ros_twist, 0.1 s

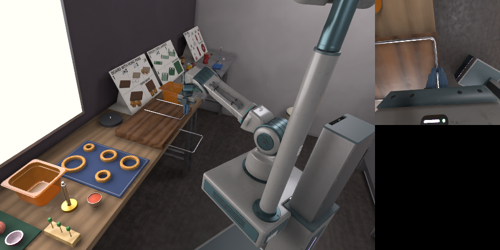R 735 -111 57, 0 0 -100, -84 -54 0, 5. Base. Camera -318 692 833, 66 -51 -55, -58 -81 7

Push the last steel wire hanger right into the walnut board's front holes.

twist: {linear: {x: -0.037, y: -0.017, z: 0.005}, angular: {x: 0.00, y: 0.00, z: 0.00}}
gripper: {position: 0.000}
cmd_vel: {linear: {x: 0.000, y: 0.000}, angular: {z: 0.00}}
